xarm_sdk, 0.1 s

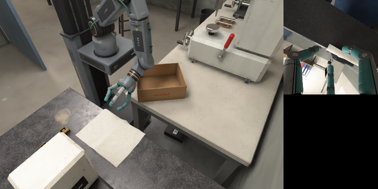R 407 -308 115, -10 -88 -46, 99 -11 0, 70, tips 0 -43 147, 37 22 147, -37 22 147. Camera 866 -655 771, -43 53 -73, 80 60 -3
arm.set_servo_cartesian([406.9, -307.6, 115.4, -179.8, 62.9, 84.1])
arm.set_gripper_position(419)
arm.move_thumb(0.0, -43.1, 146.9)
arm.move_index(37.0, 21.6, 147.0)
arm.move_middle(-37.2, 21.6, 147.0)

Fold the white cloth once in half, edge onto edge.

arm.set_servo_cartesian([406.5, -313.7, 99.1, -179.9, 69.7, 84.0])
arm.set_gripper_position(421)
arm.move_thumb(0.0, -43.3, 146.9)
arm.move_index(37.2, 21.8, 147.0)
arm.move_middle(-37.5, 21.6, 147.0)
